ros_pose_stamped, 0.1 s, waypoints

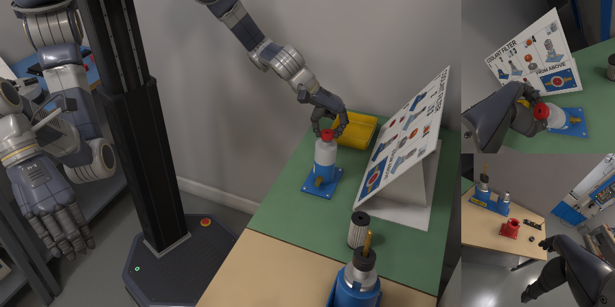R 443 -393 329, 0 0 -100, 100 0 0, 96, tips 15 -12 123, 21 106 124, 4 106 125, -13 107 122, -28 104 102. L 466 288 181, 0 -1 -100, -66 -75 1, 30, tips 15 -24 124, 23 -69 125, 6 -68 124, -10 -42 56, -22 -42 51. Base. Camera 992 -455 838, -62 47 -63, 65 75 -7
right_pose: {position: {x: 0.4428, y: -0.3926, z: 0.3294}, orientation: {x: -0.707, y: -0.707, z: 0.001, w: 0.001}}
right_gripper: {position: 0.0960}
right_thumb: {thumb_x: 0.0150, thumb_y: -0.0119, thumb_z: 0.1231}
right_index: {index_x: 0.0211, index_y: 0.1056, index_z: 0.1242}
right_middle: {middle_x: 0.0040, middle_y: 0.1062, middle_z: 0.1253}
right_ring: {ring_x: -0.0125, ring_y: 0.1067, ring_z: 0.1216}
right_little: {little_x: -0.0281, little_y: 0.1044, little_z: 0.1022}
left_pose: {position: {x: 0.4665, y: 0.2879, z: 0.1807}, orientation: {x: 0.937, y: -0.350, z: 0.000, w: 0.005}}
left_gripper: {position: 0.0299}
left_thumb: {thumb_x: 0.0147, thumb_y: -0.0236, thumb_z: 0.1242}
left_index: {index_x: 0.0235, index_y: -0.0687, index_z: 0.1255}
left_middle: {middle_x: 0.0058, middle_y: -0.0682, middle_z: 0.1245}
left_ring: {ring_x: -0.0100, ring_y: -0.0424, ring_z: 0.0560}
left_little: {little_x: -0.0218, little_y: -0.0417, little_z: 0.0511}
base: {forward: 0.0000, left: 0.0000, turn_left: 0.000}

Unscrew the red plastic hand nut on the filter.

right_pose: {position: {x: 0.4427, y: -0.3926, z: 0.3295}, orientation: {x: -0.707, y: -0.707, z: 0.000, w: 0.001}}
left_pose: {position: {x: 0.4665, y: 0.2878, z: 0.1808}, orientation: {x: 0.991, y: -0.137, z: 0.000, w: -0.001}}
left_gripper: {position: 0.0154}
left_thumb: {thumb_x: 0.0183, thumb_y: -0.0454, thumb_z: 0.1184}
left_index: {index_x: 0.0220, index_y: -0.0563, index_z: 0.1224}
left_middle: {middle_x: 0.0056, middle_y: -0.0601, middle_z: 0.1225}
left_ring: {ring_x: -0.0105, ring_y: -0.0419, ring_z: 0.0562}
left_little: {little_x: -0.0208, little_y: -0.0403, little_z: 0.0523}
base: {forward: 0.0000, left: -0.0001, turn_left: 0.000}
